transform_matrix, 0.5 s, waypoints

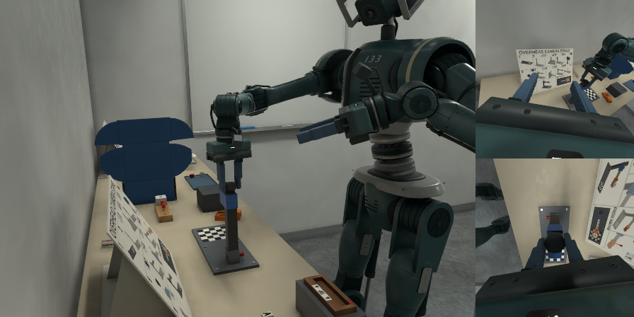R 518 10 232, 1 0 -100, 98 20 1, 36. L 442 286 403, 81 -50 -30, -53 -85 0, 65. Base. Camera 802 963 526, -30 -93 -22, -95 31 -3
right matrix: -0.199 0.980 0.010 0.518 0.980 0.199 0.003 0.010 0.001 0.010 -1.000 0.232; gripper: 0.036
left matrix: 0.255 -0.531 0.808 0.442 -0.165 -0.847 -0.505 0.286 0.953 -0.005 -0.304 0.403; gripper: 0.065
base: 0.000 0.000 0.000

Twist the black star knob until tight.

right matrix: -0.140 0.990 0.003 0.518 0.990 0.140 0.008 0.010 0.007 0.004 -1.000 0.232; gripper: 0.047
left matrix: 0.255 -0.531 0.808 0.442 -0.165 -0.847 -0.505 0.286 0.953 -0.005 -0.304 0.402
base: 0.000 0.000 0.001
